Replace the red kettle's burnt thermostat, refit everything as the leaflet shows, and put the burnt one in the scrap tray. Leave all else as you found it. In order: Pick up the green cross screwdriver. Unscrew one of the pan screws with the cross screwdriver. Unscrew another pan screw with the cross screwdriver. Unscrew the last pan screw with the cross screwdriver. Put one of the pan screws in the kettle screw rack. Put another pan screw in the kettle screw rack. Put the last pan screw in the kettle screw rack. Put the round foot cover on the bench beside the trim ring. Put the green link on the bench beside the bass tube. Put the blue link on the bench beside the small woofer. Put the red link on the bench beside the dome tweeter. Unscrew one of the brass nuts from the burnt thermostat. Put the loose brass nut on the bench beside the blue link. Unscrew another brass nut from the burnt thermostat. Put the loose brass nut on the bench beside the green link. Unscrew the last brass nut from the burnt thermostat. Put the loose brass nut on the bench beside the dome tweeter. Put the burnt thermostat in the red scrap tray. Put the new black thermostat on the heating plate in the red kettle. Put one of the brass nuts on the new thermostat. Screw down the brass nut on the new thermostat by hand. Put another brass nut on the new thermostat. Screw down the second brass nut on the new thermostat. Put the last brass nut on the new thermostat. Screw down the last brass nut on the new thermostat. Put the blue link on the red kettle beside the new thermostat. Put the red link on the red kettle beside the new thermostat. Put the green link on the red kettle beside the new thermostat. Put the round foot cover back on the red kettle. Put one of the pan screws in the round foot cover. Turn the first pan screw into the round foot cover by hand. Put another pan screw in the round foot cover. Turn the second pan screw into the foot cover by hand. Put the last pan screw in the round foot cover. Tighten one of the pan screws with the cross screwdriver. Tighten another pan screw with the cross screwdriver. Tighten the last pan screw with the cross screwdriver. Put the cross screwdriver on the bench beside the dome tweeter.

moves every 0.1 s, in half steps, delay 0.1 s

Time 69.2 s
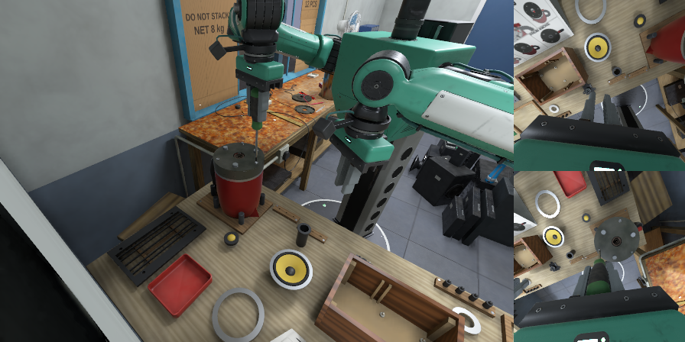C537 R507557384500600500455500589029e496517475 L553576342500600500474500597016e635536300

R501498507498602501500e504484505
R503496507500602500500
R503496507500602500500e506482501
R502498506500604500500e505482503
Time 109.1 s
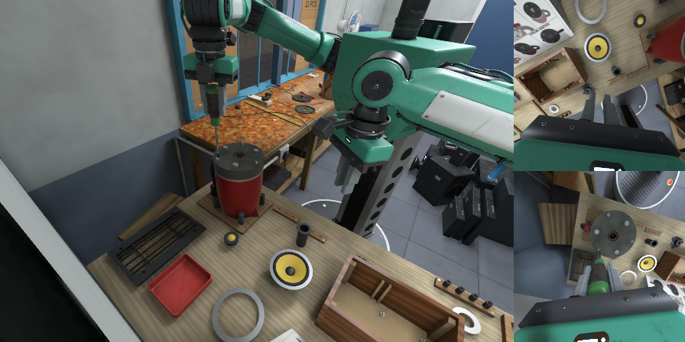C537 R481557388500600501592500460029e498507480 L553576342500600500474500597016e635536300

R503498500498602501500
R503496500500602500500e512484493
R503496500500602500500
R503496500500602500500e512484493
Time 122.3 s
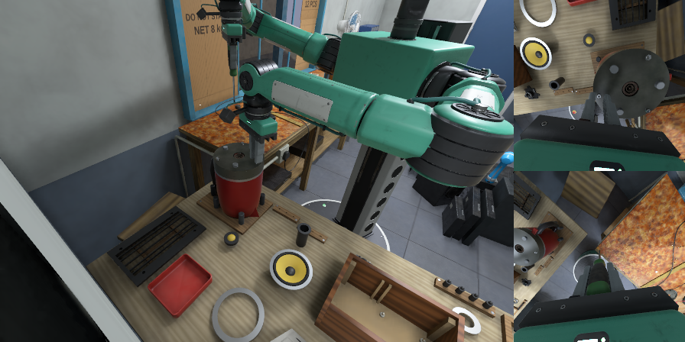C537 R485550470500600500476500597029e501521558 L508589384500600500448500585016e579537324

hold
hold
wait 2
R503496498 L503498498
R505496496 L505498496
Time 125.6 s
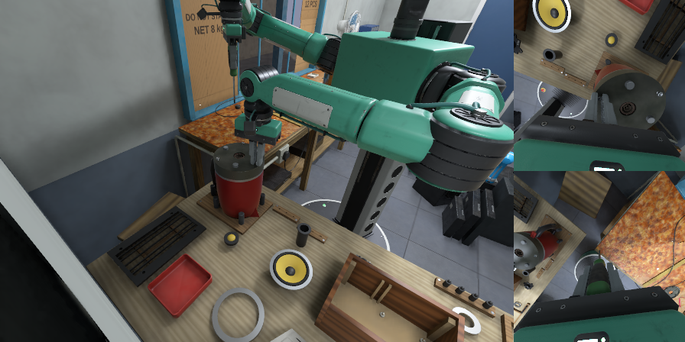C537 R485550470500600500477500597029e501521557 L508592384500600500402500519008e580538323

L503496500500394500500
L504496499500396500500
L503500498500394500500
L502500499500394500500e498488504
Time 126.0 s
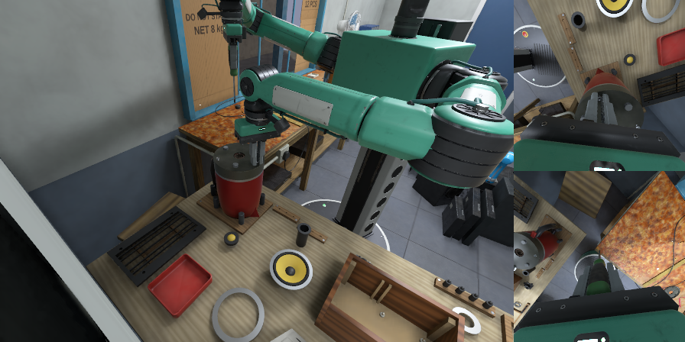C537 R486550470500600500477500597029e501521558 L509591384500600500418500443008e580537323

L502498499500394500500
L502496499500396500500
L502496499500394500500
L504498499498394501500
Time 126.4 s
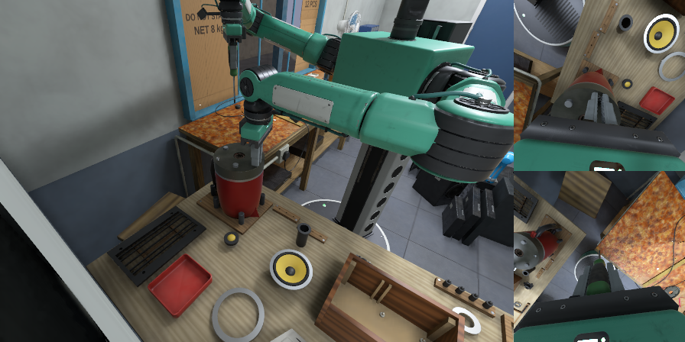C537 R486549470500600500477500597029e501521557 L508591384500600500484501401008e580535324

L504498499498394501500
L504498499500396500500
L504500499500394500500
L504500499500394500500
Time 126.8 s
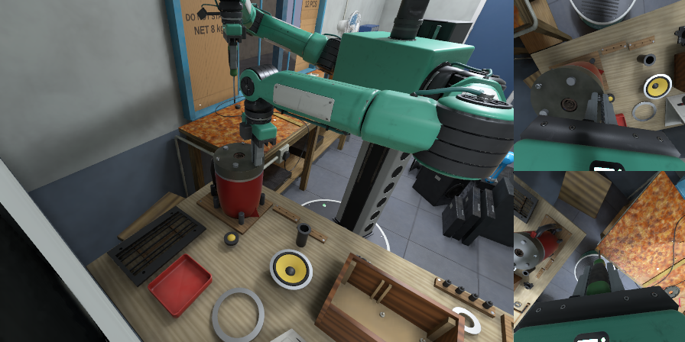C537 R486549470500600500477500597029e501521557 L509591384500600500560500420008e580533324

L503498500500396500500e497486505
L503498500500402500500
L503496500500438500500
hold
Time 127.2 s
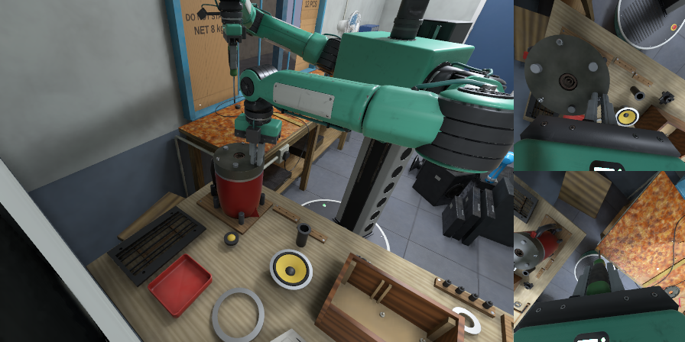C537 R486549470500600500477500597029e501521557 L509591384500600500598500481008e580531324

hold
hold
L504496499
L504492499
L504492499
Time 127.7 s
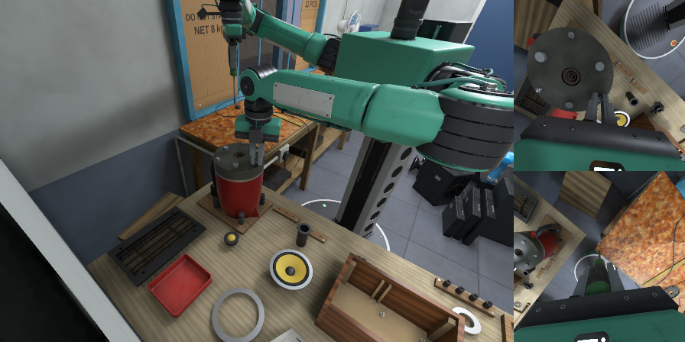C537 R486549470500600500477500597029e501521557 L509591384500600500599500485008e580530324

hold
hold
L503494500
L504490499
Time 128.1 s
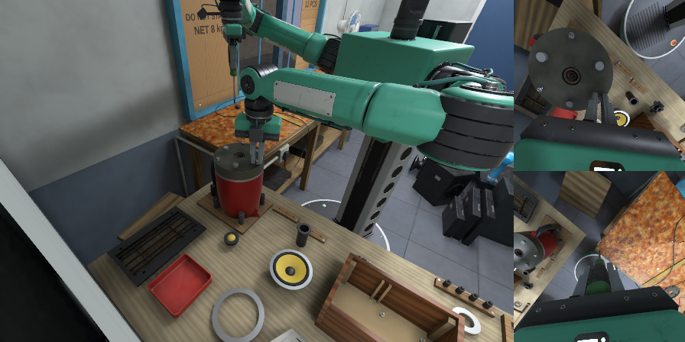C537 R486549470500600500477500597029e501521557 L509590384500600500599500485008e580530324

L504488499
L503486498501504502500
L504480499500532500500
L508474501500562500500
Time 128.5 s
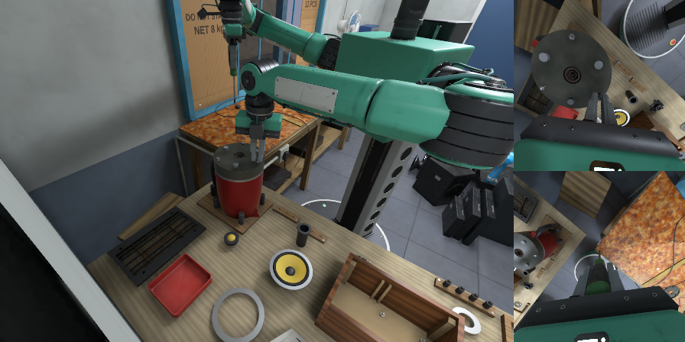C537 R486549470500600500477500597029e501521557 L509587384500600500597500475008e581529324

L519480505500576500500
L530488509500578500500
L534494511500578500500
L534496511500578500500
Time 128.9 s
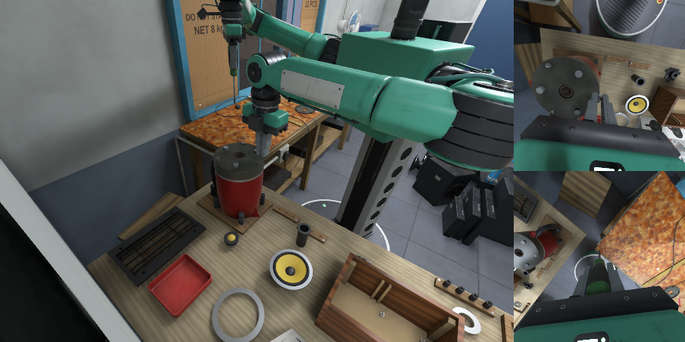C537 R486549470500600500477500597029e501521557 L514584385500600500566500425008e583530322

L536498510500576500500
L536500510500576500500
L536500510502578499500
L536502510502578499500e509506493
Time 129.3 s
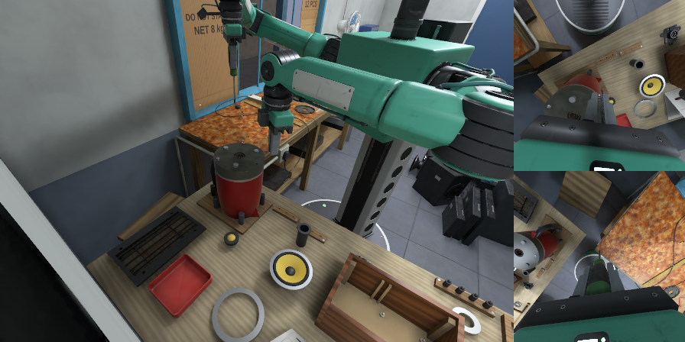C537 R486549470500600500477500597029e501521557 L521584388500600500513500401008e585532320

L533504509500578500500
L532506511500578500500
L530514512500578500500
L526524510500578500500
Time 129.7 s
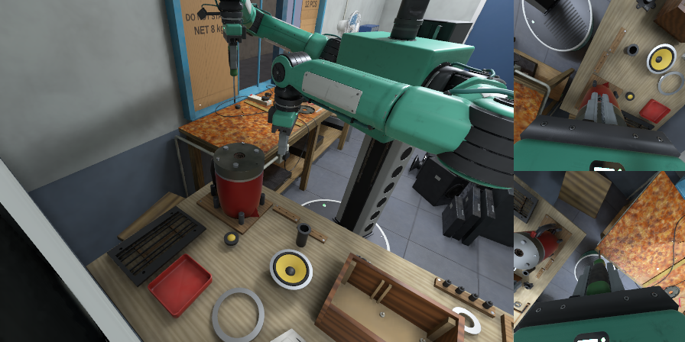C537 R486549470500600500477500597029e501521557 L528586390500600500455500410008e587534318

L521528507500578500500
L515530503500578500500
L510530503500576500500e502516496
L506532501500578500500
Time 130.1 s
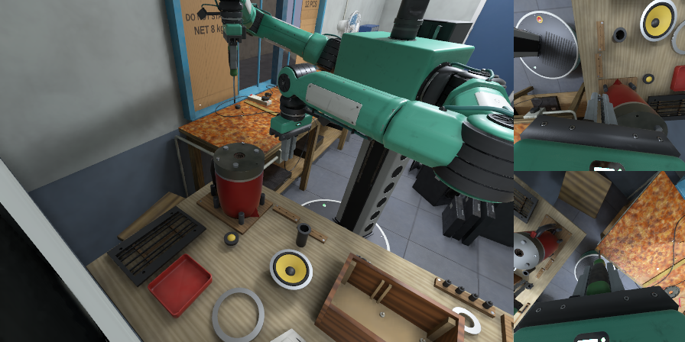C537 R486549470500600500477500597029e501521557 L531593391500600500413500451008e587538317

L503532500500578500500
L503534500500578500500
L502532499501576502500
L504534499500578500500
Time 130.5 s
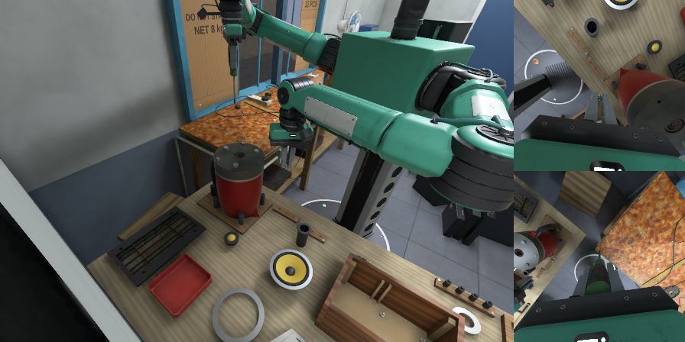C537 R486550470500600500477500597029e501521557 L531601391500600500400500508008e587543317

L504534499500578500500
L503532500500578500500
L503532500500578500500e497512502
L501532502500578500500e495512504
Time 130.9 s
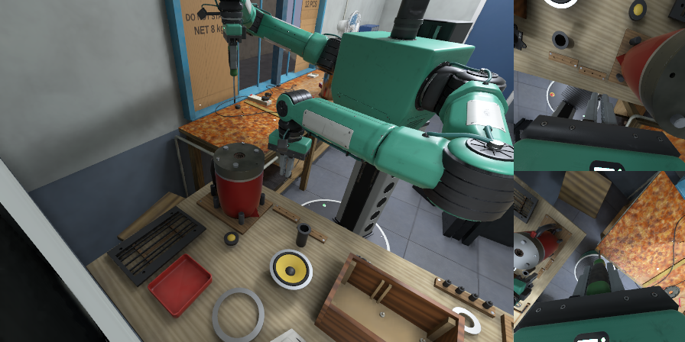C537 R486549470500600500477500597029e501521557 L531609391500600500422500563008e587547317

L503532500500578500500e497510502
L503532498500578500500e500512500
L503532498501578502500
L500534497501576502500
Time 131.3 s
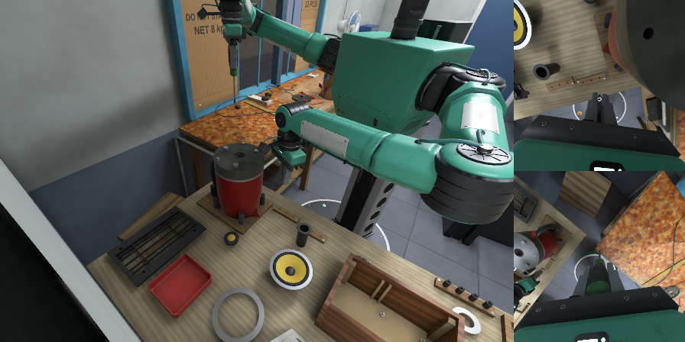C537 R486549470500600500477500597029e501521557 L531616391500600500471500596008e587550318

L500534497500578500500
L503534498498574501500
L504532499498546501500
L503530500
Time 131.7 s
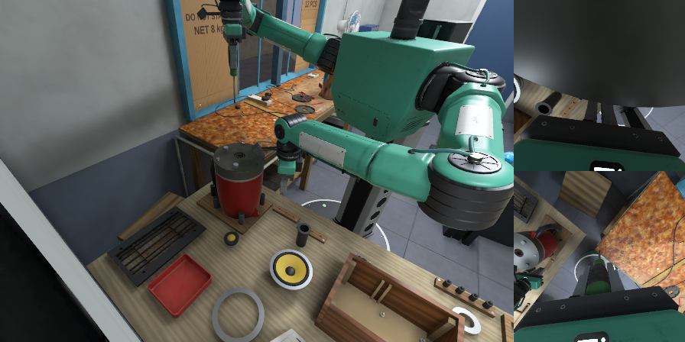C537 R486549470500600500477500597029e501521557 L531624391500600500519500598008e587553318

L503532500
L503534500
L503530500
L503524500
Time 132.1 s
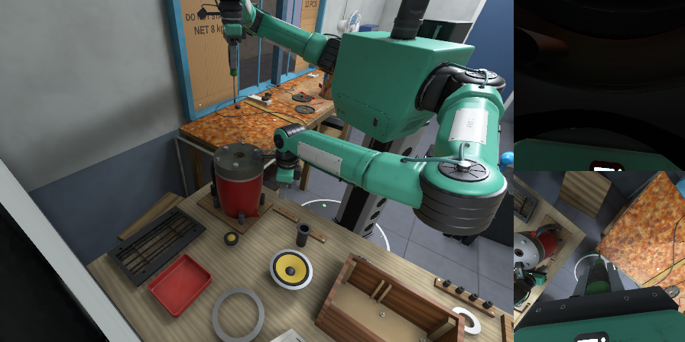C537 R486549470500600500477500597029e501521557 L531631391500600500520500598008e586557319

L503518498
L502514499
L502510499
L503508500
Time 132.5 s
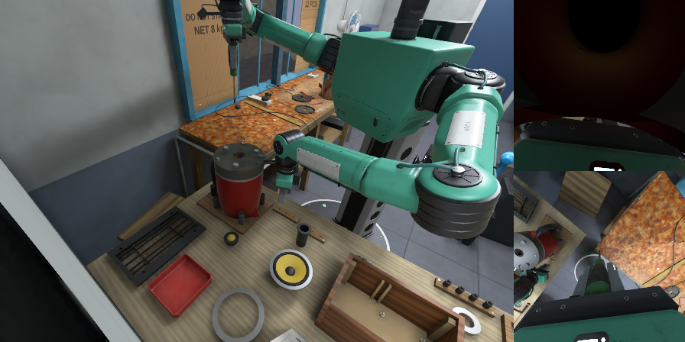C537 R486549470500600500477500597029e501521557 L531635391500600500520500598008e586559319

L503510500
L502512503
L501510502
L503508500
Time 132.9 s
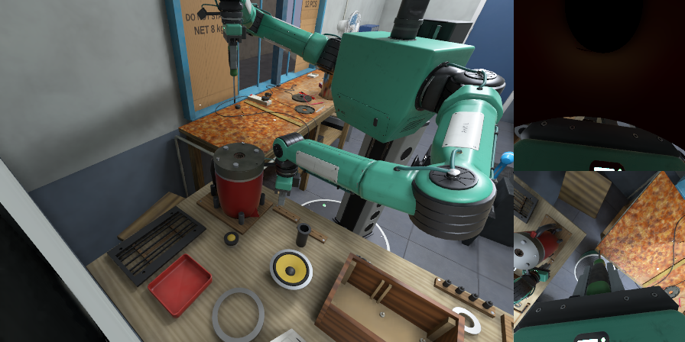C537 R486549470500600500477500597029e501521557 L531637391500600500519500598008e586561319

L503504500
hold
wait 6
L502500499
L502504499
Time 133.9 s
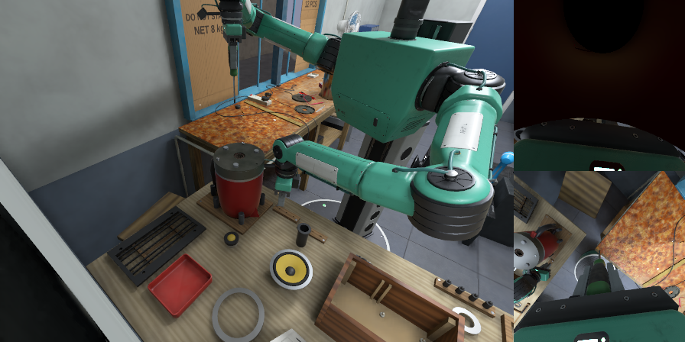C537 R486549470500600500477500597029e501521557 L531638391500600500520500598008e586561320

L500506497
L500506497
L500506497
L500508497
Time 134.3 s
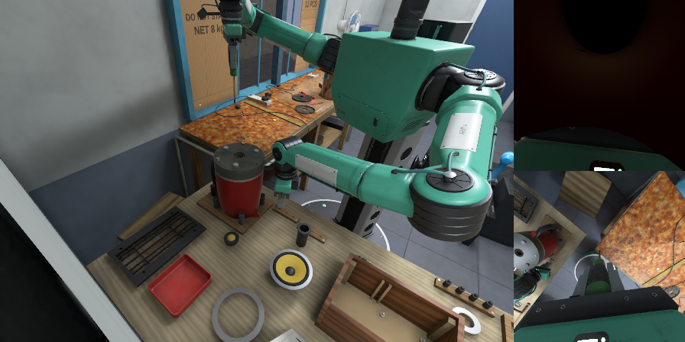C537 R486549470500600500477500597029e501521557 L531640391500600500520500598008e586562320

L502510499
L502510499
L502510499
L503508500
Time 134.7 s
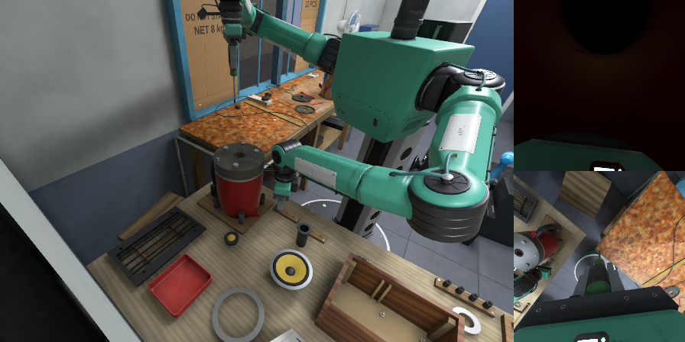C537 R486549470500600500477500597029e501521557 L530642390500600500520500598008e586563320

L503498500
hold
hold
hold
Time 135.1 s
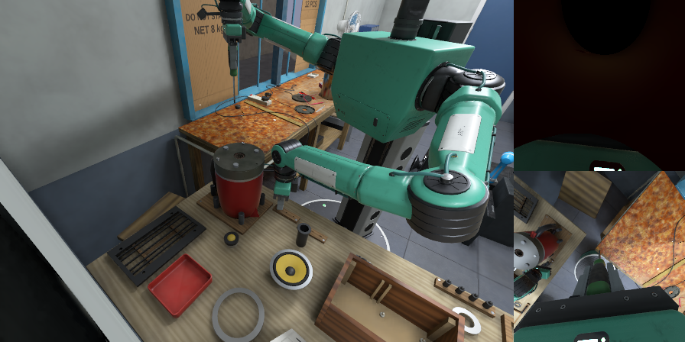C537 R486550470500600500477500597029e501521557 L530642391500600500520500598008e586563320

hold
hold
L502500499500460500500
L502500499500420500500
L503500500500406500500
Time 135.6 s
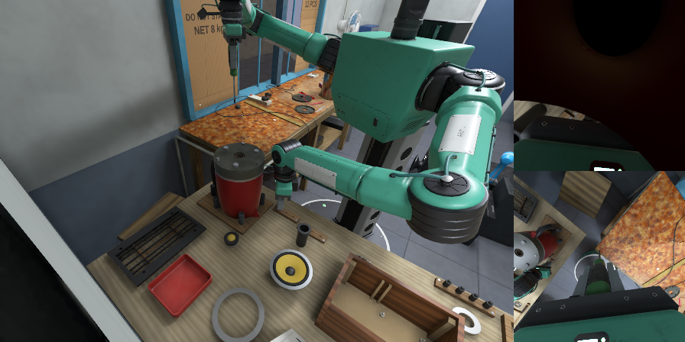C537 R486549470500600500477500597029e501521557 L530642391500600499490501600008e587565320

L501500502501404502500
L502500503501404502500
L501500502500404500500
L501500502500404500500
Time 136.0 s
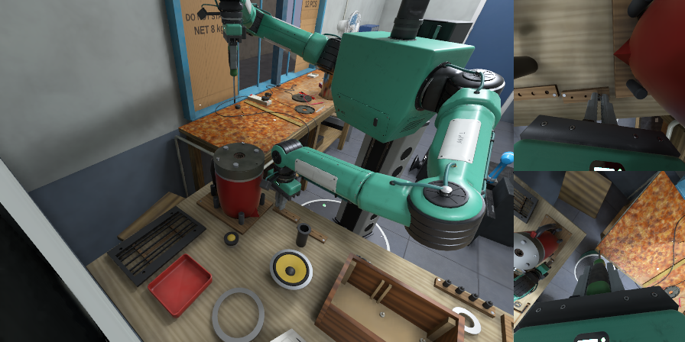C537 R486549470500600500477500597029e501521557 L530642391500600500426500567008e588570320

L500498500501410502500
L502498499501444502500
L503498498500488500500
L503498498500538500500
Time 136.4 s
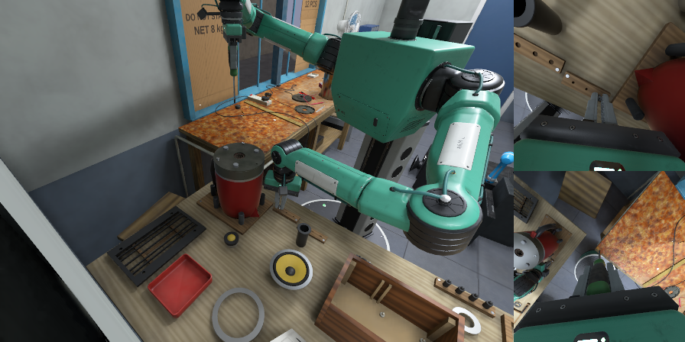C537 R486549470500600500477500597029e501521557 L530642391500600500405500532008e589573320

L503498498500578500500
L504498499500594500500
L506498501500596500500
L506498501500596500500
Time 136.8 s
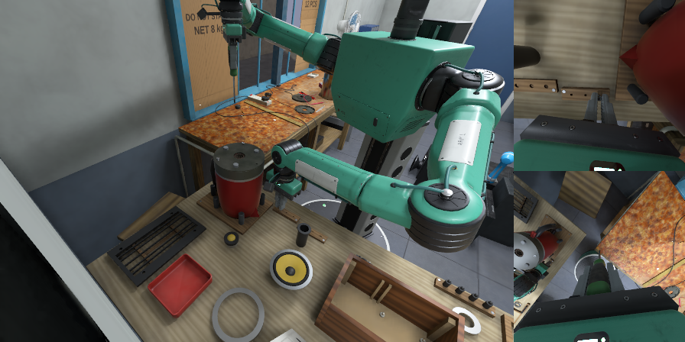C537 R486550470500600500477500597029e501521557 L530642391499600500444499583008e588569320

L504498499499596498500e487474503
L504500499499596498500
L500502497500590500500
L500502497500556500500
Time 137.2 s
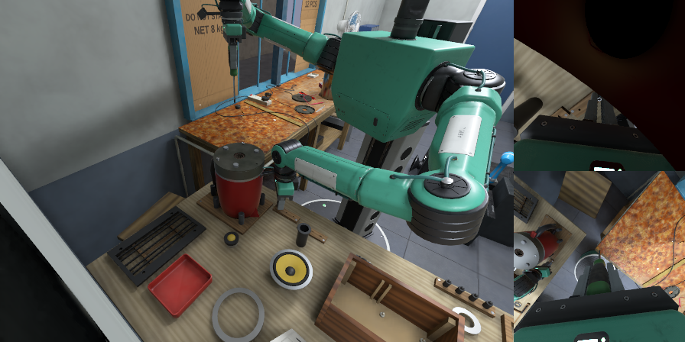C537 R486549470500600500477500597029e501521557 L530642391500600500512500599008e587564320

hold
hold
hold
hold
L503502500
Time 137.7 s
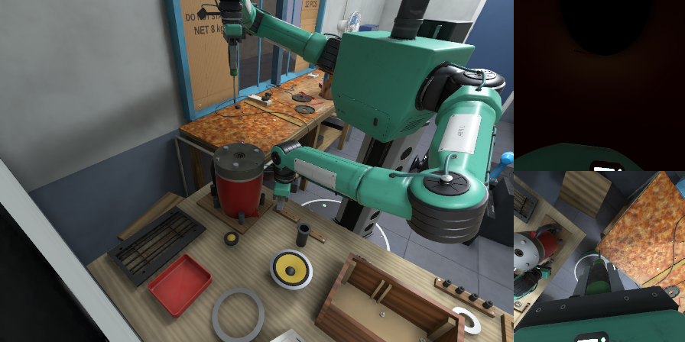C537 R486549470500600500477500597029e501521557 L530642390500600500520500598008e586564320

L503504500
L503504500
L503502500
hold
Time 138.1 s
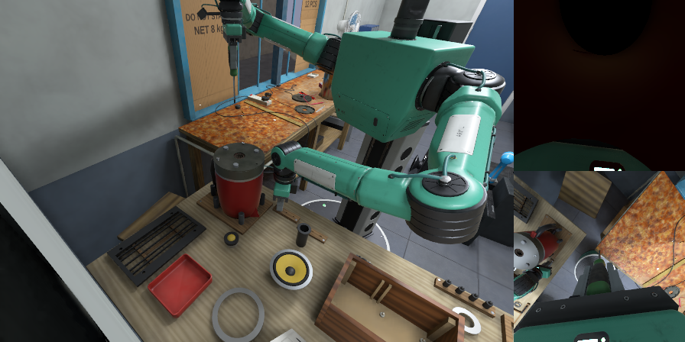C537 R486549470500600500477500597029e501521557 L530643391500600500520500598008e586564320

hold
L502498499500500500515
L502498499500500500507
hold
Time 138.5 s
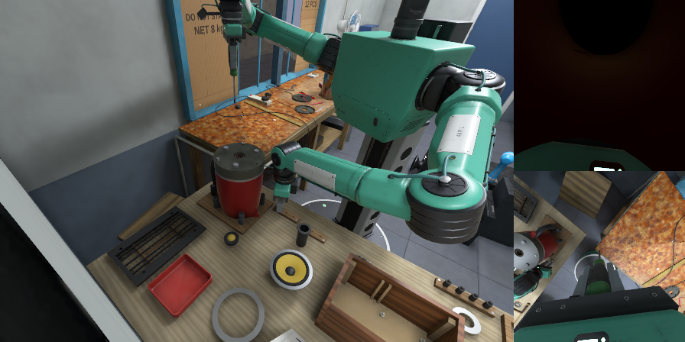C537 R486549470500600500477500597029e501521557 L530643391500600500520500598015e586564320

hold
hold
hold
L502482499
L500462497
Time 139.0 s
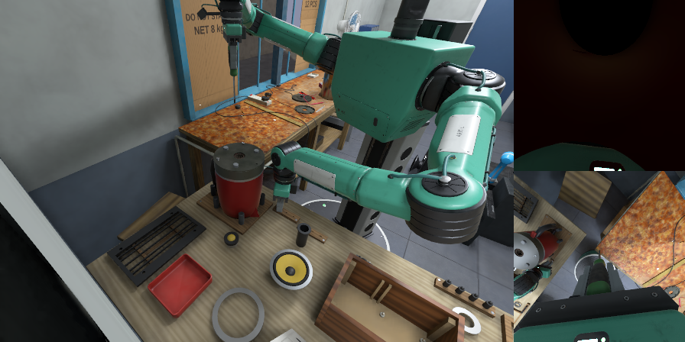C537 R486549470500600500477500597029e501521557 L530643391500600500520500598015e586563320

L500438497
L503420500
L501406502
L501398502
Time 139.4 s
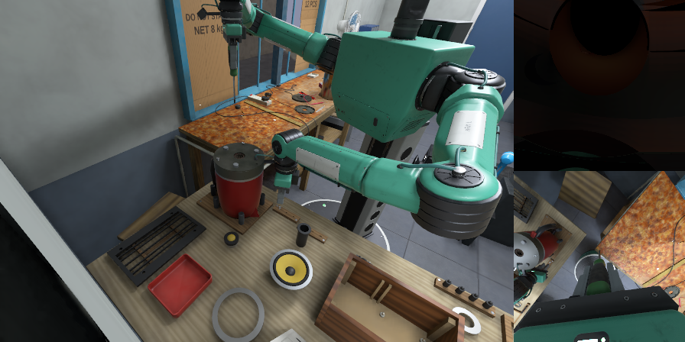C537 R486549470500600500477500597029e501521557 L530628390500600500520500598015e587555318

L504396502
Re499500498 L508394504e502442496
L508398501e505440496
L504398499500502500500
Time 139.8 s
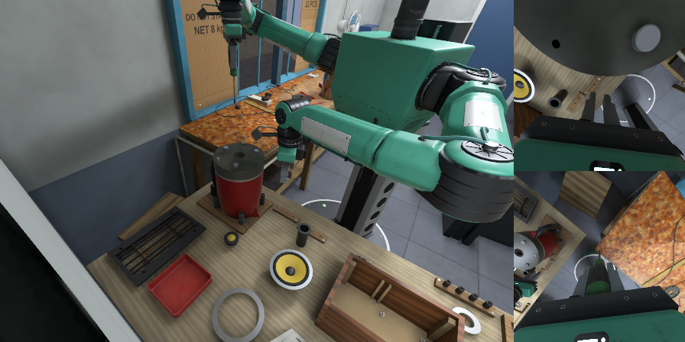C537 R486549470500600500477500597029e501521557 L531606391500600500520500598015e588542317

L490402497
L470410498
L441440496
L415470493
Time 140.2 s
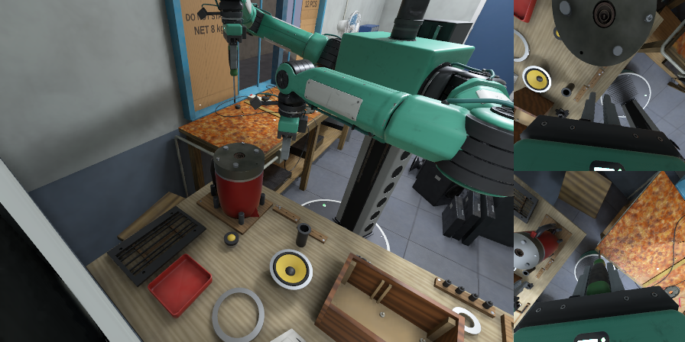C537 R486549470500600500477500597029e501521557 L526585390500600500521500598015e585533320

L404490492
L401500495
L402502496
L402500496
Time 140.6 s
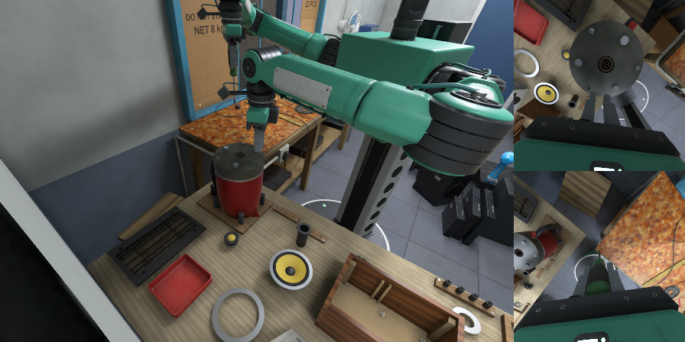C537 R485550470500600501477499597029e501521557 L504583389501600500520499598015e573534330

L410500493
L420502490
L438508490
L462514494
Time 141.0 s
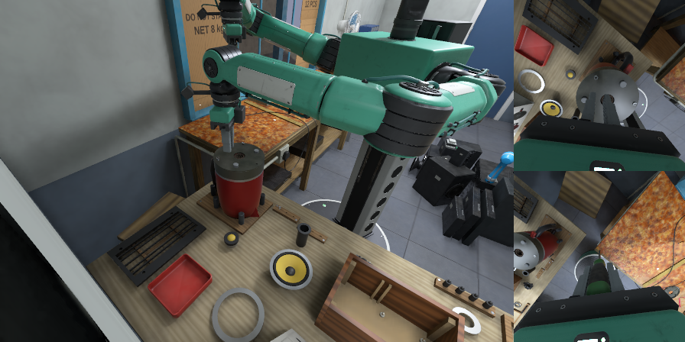C537 R485550470500600500477500597029e501521557 L485584388501600500521499598015e564535341

L482518497
L496520498
hold
L503504498
